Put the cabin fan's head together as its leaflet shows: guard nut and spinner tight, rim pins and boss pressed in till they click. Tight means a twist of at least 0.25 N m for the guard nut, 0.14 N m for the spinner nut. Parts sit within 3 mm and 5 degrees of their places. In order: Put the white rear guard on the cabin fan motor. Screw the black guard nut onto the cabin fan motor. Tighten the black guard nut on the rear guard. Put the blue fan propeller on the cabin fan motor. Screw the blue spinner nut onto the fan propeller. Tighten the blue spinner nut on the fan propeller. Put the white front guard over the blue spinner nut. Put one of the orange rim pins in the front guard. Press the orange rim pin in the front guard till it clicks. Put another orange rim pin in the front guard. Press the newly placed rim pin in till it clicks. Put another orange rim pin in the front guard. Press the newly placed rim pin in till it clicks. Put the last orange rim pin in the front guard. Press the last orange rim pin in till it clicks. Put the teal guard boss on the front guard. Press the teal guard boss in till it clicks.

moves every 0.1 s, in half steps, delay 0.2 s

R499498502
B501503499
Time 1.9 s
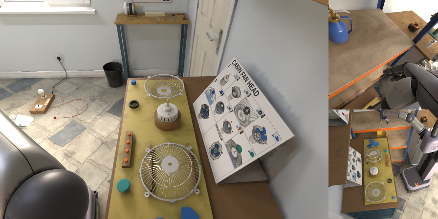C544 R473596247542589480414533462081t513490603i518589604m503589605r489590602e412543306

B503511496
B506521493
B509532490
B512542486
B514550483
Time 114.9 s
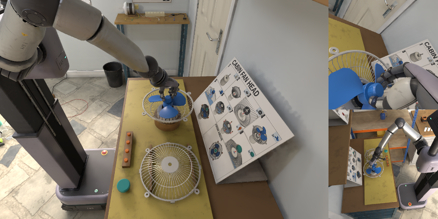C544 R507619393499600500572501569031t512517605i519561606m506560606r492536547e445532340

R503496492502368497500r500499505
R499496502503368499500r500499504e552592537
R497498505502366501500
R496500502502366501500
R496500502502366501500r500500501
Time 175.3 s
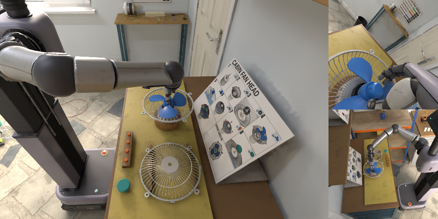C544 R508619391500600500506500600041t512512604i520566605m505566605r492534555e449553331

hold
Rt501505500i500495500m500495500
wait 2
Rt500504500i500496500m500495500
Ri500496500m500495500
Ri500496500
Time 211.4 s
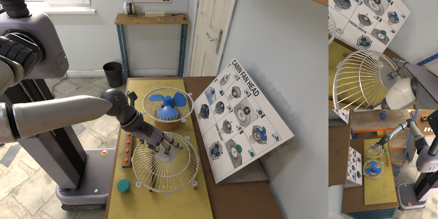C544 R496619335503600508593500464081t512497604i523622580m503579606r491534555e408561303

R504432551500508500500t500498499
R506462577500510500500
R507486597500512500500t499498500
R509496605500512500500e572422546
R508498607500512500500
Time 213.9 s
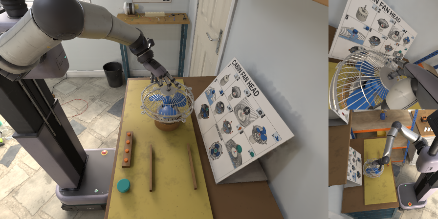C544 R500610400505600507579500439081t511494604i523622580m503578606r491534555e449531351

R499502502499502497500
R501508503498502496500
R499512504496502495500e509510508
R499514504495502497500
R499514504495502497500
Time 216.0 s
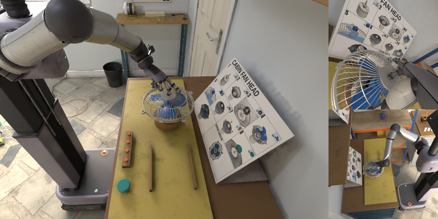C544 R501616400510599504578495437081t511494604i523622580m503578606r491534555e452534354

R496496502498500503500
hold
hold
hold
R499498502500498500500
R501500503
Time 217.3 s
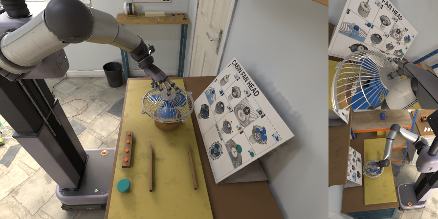C544 R501616400508600503579496438081t511494604i523622580m503578606r491534555e452534354

Ri497489511m502502497
Ri498488510m501501498
Ri499488509m500499500
Ri499487508m499497501
Ri499487507m498494503
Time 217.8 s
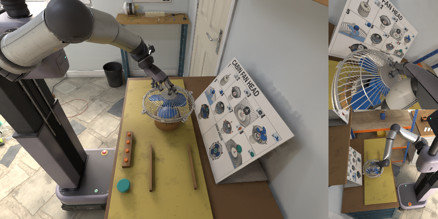C544 R501616400508600503579496438081t511494604i519608594m505581603r491534555e452534354

Ri499486507m498494503
Ri499486506m498494503
Ri499486505m499497501
Ri499486505m500499499
Rt500499500i499486504m501506497
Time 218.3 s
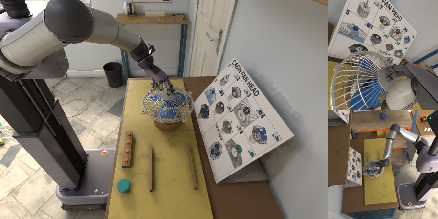C544 R501616400508600503578495438079t511494604i518595602m502576608r491534555e452534354

Ri499486504m503506497
Ri500488503m502506497
Rm502503498
R499502502m502502498
R499500502m501500500
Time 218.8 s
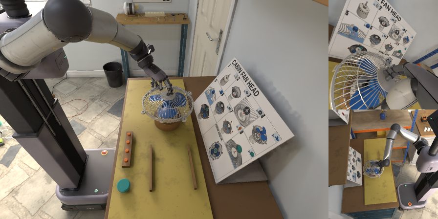C544 R501615400509600503578495438078t511493604i518587604m504580604r491534555e452534354

R498496503m500498501
R498492503i499491502m499497503
R498490503i499491502m498495503
R499486502i500492501m499499501
R499484502i500493501
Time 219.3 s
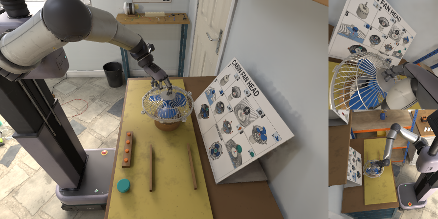C544 R501614400508600503578495438074t511493604i518580606m504578605r491534555e452533354

R499482502m500502499
R498482503
R498482503i500499500
hold
hold
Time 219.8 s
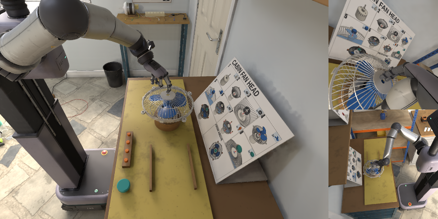C544 R501611400508600503578496438069t511493604i518572607m503578606r491534555e451532353

hold
hold
R492486494499502497500t501511501i502503498m502492500
R481474485501504496500t501515501i502500498m502488500
R462468467501510491500i502498498
R443470449503516488500t501511500i501492500m501488500
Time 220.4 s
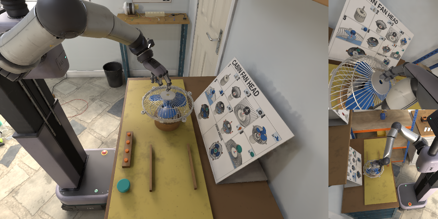C544 R500608399509600503578495438059t512501605i519572606m505572606r491534555e449530352

R422476430503522488500t500510500i501489500m500489500
R408486419503526488500t500510500i500488500m500494500
R406514415501526496500t500510500i500494500m500496500
R411546418499526504500t500501499i500498499m500497499
R425584433497522515500t501510498i499493499m500493498r500500499e504538462
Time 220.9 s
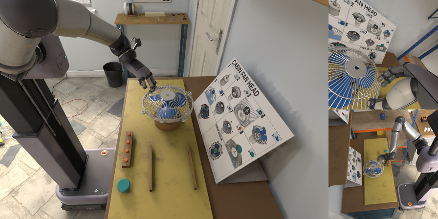C544 R486604386518598504568491427032t512515605i520560606m505560606r491534555e441526342

R440610445498518521500t500501500i500498500m500499500r501500500
R452618456497514522500t501512498i499494499m500496499r500500499
R460612463498512521500t500499501i500502501m500503501r500500501
R467594470497510515500i500502500
R475578480497508512500
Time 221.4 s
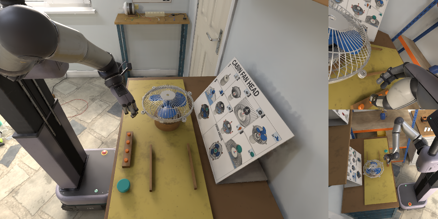C544 R472624372507600501558497418018t513524604i519555605m505555605r492534555e442533334

R483558489
R491540496499502504500
R496522499
R499508502
hold
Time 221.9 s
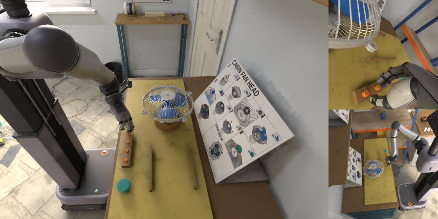C544 R467639368500600500554500416024t513521605i520557605m505558605r492534556e448543336

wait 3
R501498503
hold
hold
R501508503
R501516503
R501526503
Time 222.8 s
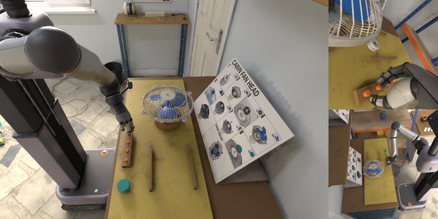C544 R467639368500600500554500416024t513521605i520557605m505558605r492534556e448543336

R501530503
R499530502
R499528502
R499522502
R499514502
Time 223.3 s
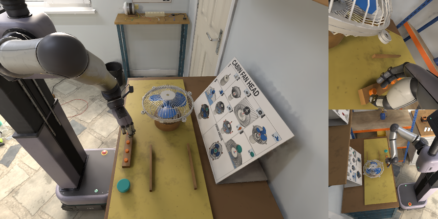C544 R468645368500600500554500416024t513521605i520557605m505558605r492534556e451546338

R499508502
hold
hold
hold
Rt500505500i500497500m500496500
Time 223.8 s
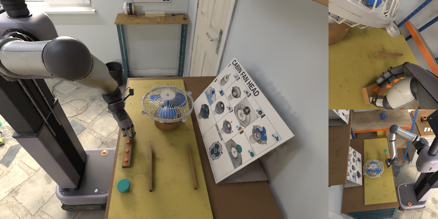C544 R468648368500600500554500416024t513521605i520557605m505558605r492534556e452549339

Rt500506500i500496500m500495500
Rt500506500m500495500
Rt500506500i500496500m500495500
Rt500505500i500496500m500495500
Rt500505500i500496500m500495500
Rt500501499i500496500m500499499
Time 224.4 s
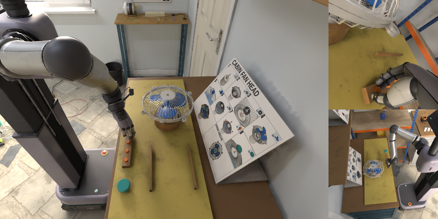C544 R468648368500600500554500416012t513527605i520553605m505551606r492534556e452549339

Ri500496500m500500499
Ri500495500
Ri500495500
R498500503t500505499i500499499m500498499r500500499
R498502503t501509498i499499499m500496499r500500497
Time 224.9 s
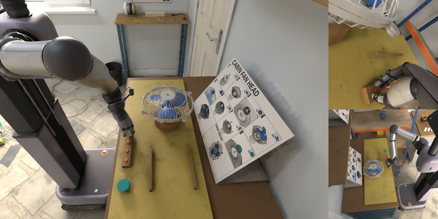C544 R468648368500600500554500416009t513527604i520547606m505550605r492534556e452549339

Rt501507498i500500499m500498499
Rm500498499
Ri500497499m500497499r500500498
Rt501506499i499497499r500500498
Rm500496499r500500498
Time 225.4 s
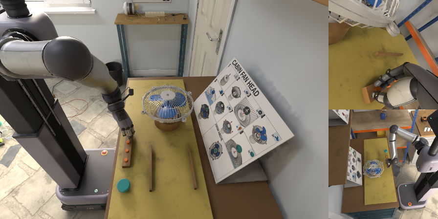C544 R468648369500600500554500416007t513529604i520548605m505550605r492534553e452549339

Rr500500498
Rr500501498
R500492500t501506498e494500491
R501480503
R501460503
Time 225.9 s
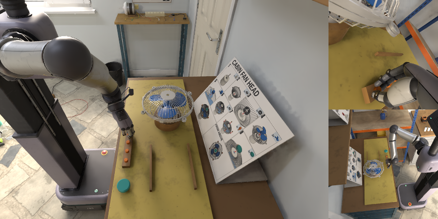C544 R468648368500600500554500416007t513529604i520548605m506550605r492534550e452549339

R502442504r500501499
R507424507501502498500
R510410509500504500500
R515398510500506500500
R518388512500508500500
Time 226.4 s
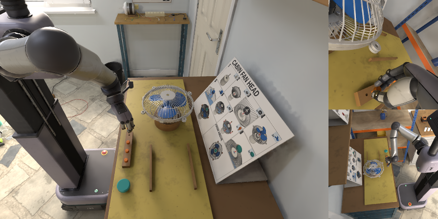C544 R469637369500600500553500415007t513529604i520548605m506550605r492535549e448543336

R522386515498508499500e458450486
R528392519500510500500
R544428527500516500500
R559470535500522500500
R556510535500520500500
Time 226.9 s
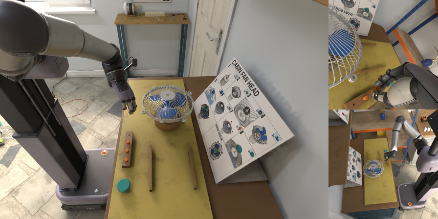C544 R473614372500600500548500412007t513529604i520548605m506550605r492536548e439531333

R544532527500516500500
R522536515
R508528506
R499516502
hold
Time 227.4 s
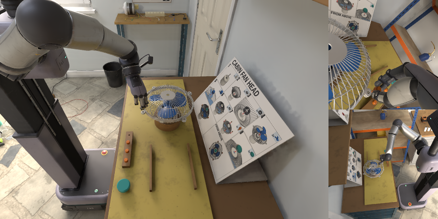C544 R483617377500600500537500407007t513529604i520548605m506550605r492536548e446532342

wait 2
R499498502
hold
R501498503
R502500504
R504502505
R501502503
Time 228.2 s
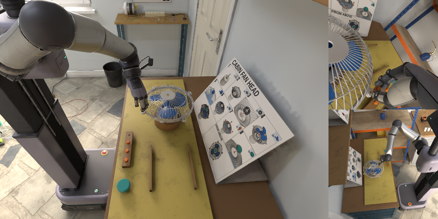C544 R483618377500600500537500407007t513529604i520548605m506550605r492536548e447533342

R499502502
R497502501
R498504499
Rm499496498
R498502499
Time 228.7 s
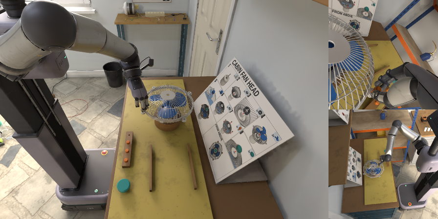C544 R483619377500600500537500407007t513529604i520548605m506550605r492536548e447534343

R499500502
R498500503
R498500506
R496500507
R496500507
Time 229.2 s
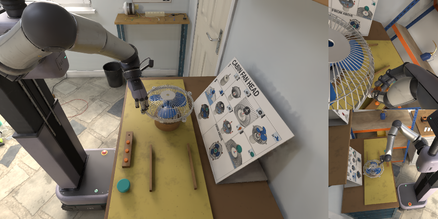C544 R483620377500600500537500407007t513529604i520548605m505549605r492536548e448534343

R496498507
Rt500505499
Rt499502500m501499500
R500500500t499500500i500501500
R500502500r500500501
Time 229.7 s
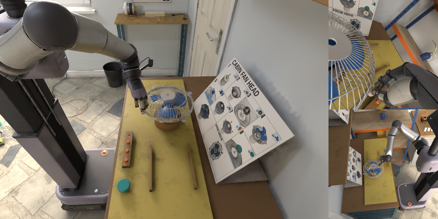C544 R483620378500600500537500407001t514533603i519545604m505549604r492536548e448534343

Rt500502499i500499500m500497499
R500502500i500499500
Rt500504499
Rt500505499
Rt501506498
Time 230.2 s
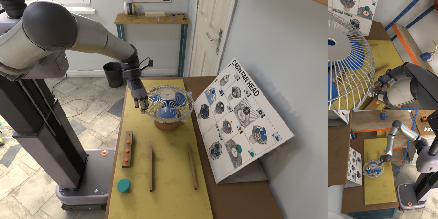C544 R483620378500600500537500407005t513531604i520547605m505549605r492536549e448534343

R499498502t501507498r500500499
R499494502t500504499i500498499
R499488502t499501500
R499484502i500499500r500500501
R499486502t499503499m500499499
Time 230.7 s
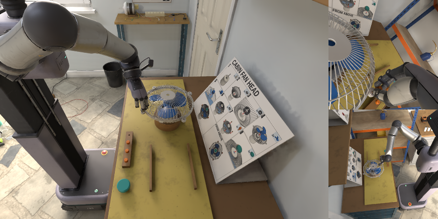C544 R483619378500600500537500407002t514532604i520546605m505548605r492536549e448534343

hold
hold
hold
R500502507
R501506510
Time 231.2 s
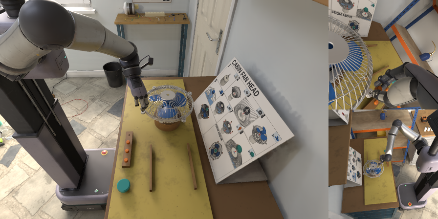C544 R483618377500600500537500407006t513530604i520547605m505551605r491536550e447533343

R500506507
R499506502
hold
R497504498t501505499m500496499r500499500
R497504498
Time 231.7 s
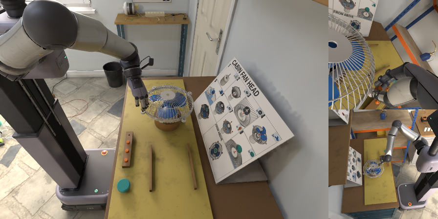C544 R483619378500600500537500407006t513530604i520547605m505551605r491536550e448533344

R497504498
R497502501
R498500503
R498500506
R497498508
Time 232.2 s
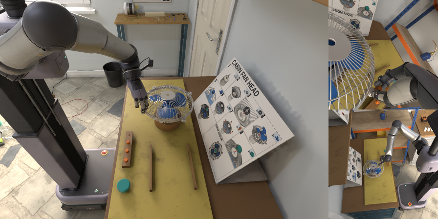C544 R483620378500600500537500407006t514530605i520547605m505551606r492535550e448534343

R497498508
R496498507
R497500505t499503499i499498499r500500501
Rm500497499
R499500502
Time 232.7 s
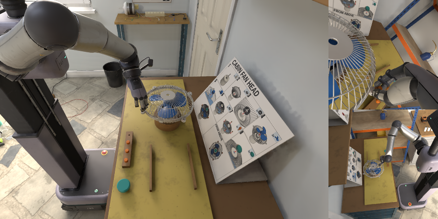C544 R483620379500600500537500407003t514532604i520547605m506549605r492535550e448534344

R500500500i500499500
hold
R500500500t500504499
hold
hold
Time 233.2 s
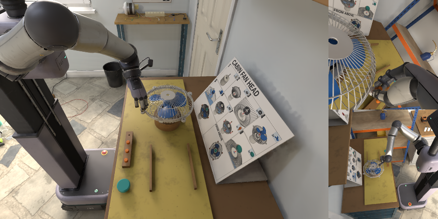C544 R483620378500600500537500407004t513531604i520547605m506549605r492535551e448534344

hold
hold
R499500502
hold
hold
R498504503
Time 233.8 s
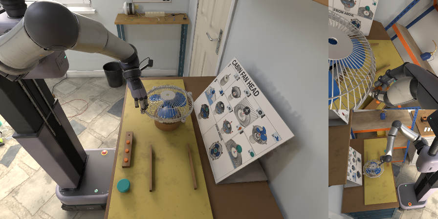C544 R483620378500600500537500407006t513530605i520547605m506550606r492535551e448534344

R498508503
R498512503
R499510502i499498499r500500499
R499506502
hold
R499502502t500504499i500498500
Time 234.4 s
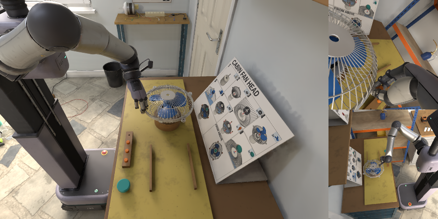C544 R483622378500600500537500407001t513533604i519546605m506548605r492535550e449535344

Ri500499500
Ri500498500
Rt500505498i500498499m499497499
Rt500503499m500498499
Rt500501500i500500499m500499500
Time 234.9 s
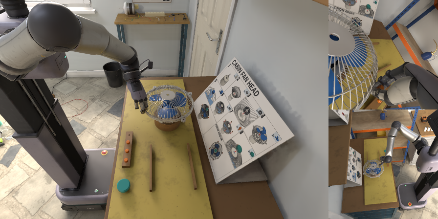C544 R483622378500600500537500407001t513533604i520545605m506548605r492535550e449535344

R501496503t500497501i500504501m501502500r500500501
R499492502t500494501i501507501m500506500
R499486502t499488500i501513501m500512500r500499502
R499480502i500511500r500499503
R500478500m500505500r500499504
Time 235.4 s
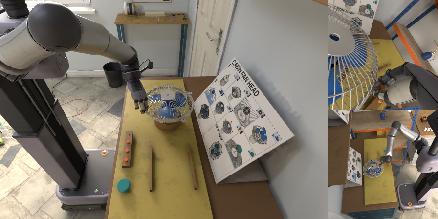C544 R483622378500600500537500407004t514532604i520547605m506549605r492535550e449535344

R500480493i499503500
R502486487r500500502
R503492481
R505496482
R504498483499500502500
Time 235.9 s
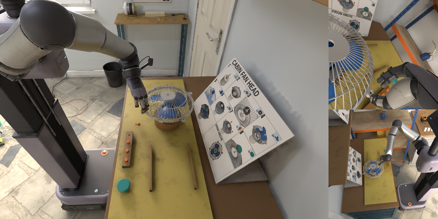C544 R483618377500600500537500407024t513522604i520558605m506558605r492533555e446533342

R503498488
hold
hold
hold
hold
